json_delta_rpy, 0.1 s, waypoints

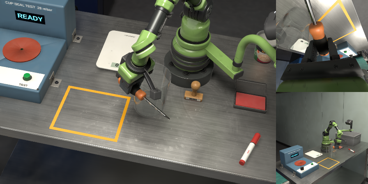R 322 108 186, 1 -27 -96, 98 17 -4, 31. Camera 869 899 1125, -41 -57 -71, -84 55 5

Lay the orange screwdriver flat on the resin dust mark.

{"arm": {"position": {"x": 35.4, "y": -72.5, "z": -43.0}, "rotation": {"roll": -0.3, "pitch": -0.3, "yaw": 0.1}, "grip": 0.00}}
